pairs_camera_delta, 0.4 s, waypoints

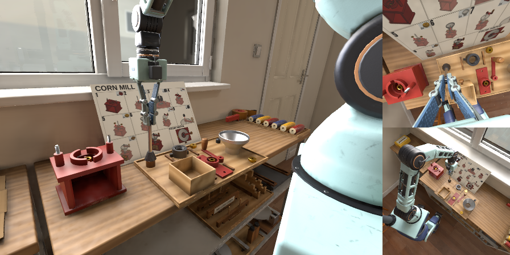R -134 -28 620, -5 95 32, 76 -17 63, 8. Base. Camera 358, 5 -95 -32

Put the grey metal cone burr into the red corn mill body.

position x=+7 y=-135 z=-47 grip=-8 | base forward=+0 left=+0 turn_left=+0.0
